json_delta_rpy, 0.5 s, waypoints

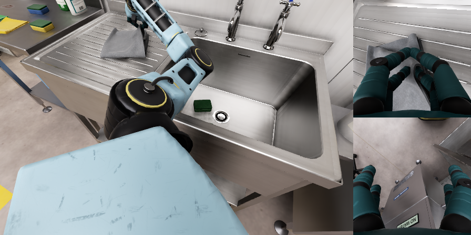R 418 -242 1033, 0 0 -100, 0 100 0, 112, tips 19 -66 131, 19 66 131, -19 66 131, -19 -66 131. L 183 825 998, 14 69 -71, 86 -44 -26, 0, tips 19 3 132, 19 -8 133, -19 -9 133, -19 7 133. Camera 78 70 1301, 20 56 -80, 94 -34 0

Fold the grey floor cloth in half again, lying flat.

{"right": {"position": {"x": -0.1, "y": 0.1, "z": 0.1}, "thumb": {"thumb_x": 0.0, "thumb_y": 0.1, "thumb_z": 0.0}, "index": {"index_x": 0.0, "index_y": -0.1, "index_z": 0.1}, "middle": {"middle_x": 0.0, "middle_y": -0.1, "middle_z": 0.0}, "ring": {"ring_x": 0.0, "ring_y": 0.1, "ring_z": 0.0}}, "left": {"position": {"x": -20.0, "y": 11.1, "z": 27.3}, "rotation": {"roll": -4.9, "pitch": -7.7, "yaw": 2.4}, "thumb": {"thumb_x": 0.0, "thumb_y": -15.0, "thumb_z": -8.5}, "index": {"index_x": 0.0, "index_y": 22.8, "index_z": -12.9}, "middle": {"middle_x": 0.0, "middle_y": 23.4, "middle_z": -13.0}, "ring": {"ring_x": 0.0, "ring_y": -24.8, "ring_z": -13.9}}}
